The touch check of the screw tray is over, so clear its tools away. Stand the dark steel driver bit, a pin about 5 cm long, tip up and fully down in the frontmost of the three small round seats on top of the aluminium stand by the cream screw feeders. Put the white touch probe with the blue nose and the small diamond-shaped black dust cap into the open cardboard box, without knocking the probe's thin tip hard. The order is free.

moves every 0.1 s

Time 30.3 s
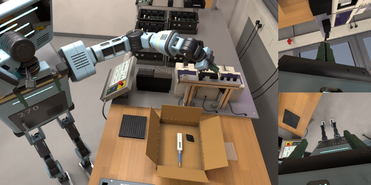C547 R415637373500600500421500439110e365618325 L601670450578563497533463587004e496653494

L508501501
L517501503
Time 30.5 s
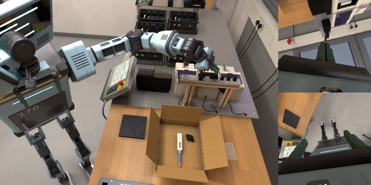C547 R415637373500600500421500439110e365618325 L602670450578563497533463587004e496652493

L521504503
L520507503
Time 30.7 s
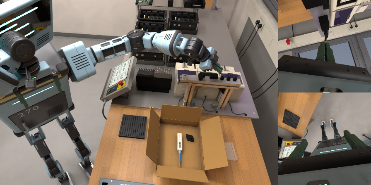C547 R415637372500600500421500439110e365618325 L607671451577563497533463587004e498651489

L515510502
L509511501
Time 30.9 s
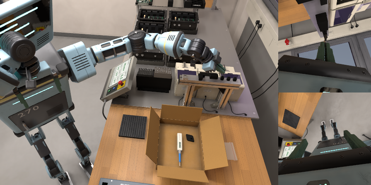C547 R415637372500600500421500439110e365618325 L610673452577563497533463587004e499650486

L504508500499500500500
L501506500
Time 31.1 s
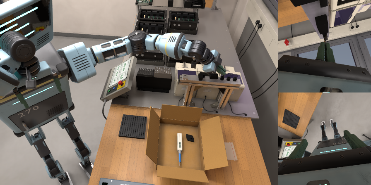C547 R415637372500600500421500439110e365618325 L612675452577563497533463587004e499650485

L500504500
L499504500
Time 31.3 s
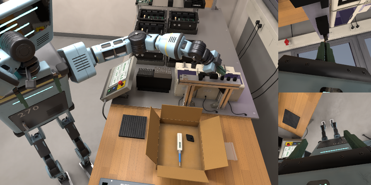C547 R415637372500600500421500439110e365618325 L612676452578563497533463587004e499651485

L499505499
L499505499
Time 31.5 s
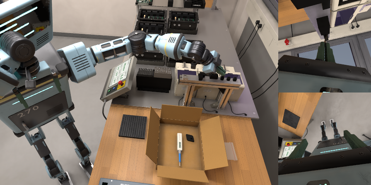C547 R415637372500600500421500439110e365618325 L611676451578563497533463587004e499651485

L499505498
hold
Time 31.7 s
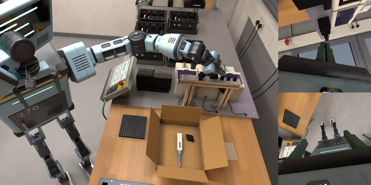C547 R415637373500600500421500439110e365618325 L611676451578562497533463587004e499651485

L500504498
L500504499499500502500
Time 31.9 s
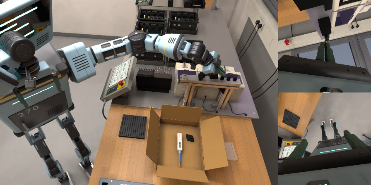C547 R415637373500600500421500439110e365618325 L611676451578562497533463587004e499651485

L501504501493500504500
L502504504487501506500
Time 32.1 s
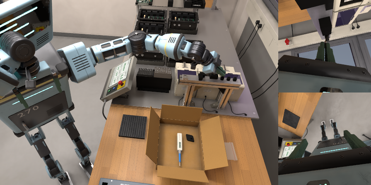C547 R415637372500600500421500439110e365618325 L611676451577564495533467588004e499651485

L502504506484501507500
L502505506484500507500
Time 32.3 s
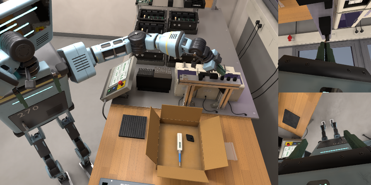C547 R414637372500600500421500439110e365618325 L612676452574566486536479591004e499651485

L503507506485499507500
L503508506486500507500
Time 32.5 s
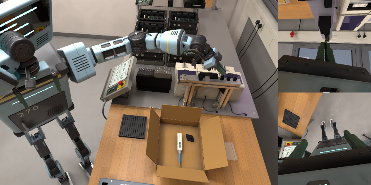C547 R414637373500600500421500439110e365618325 L612676453572566478536492593004e499651485

L502509504491500506500
hold
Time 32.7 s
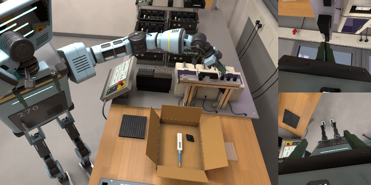C547 R414637372500600500421500439110e365618325 L612676454570566473536500593004e500651484

hold
hold
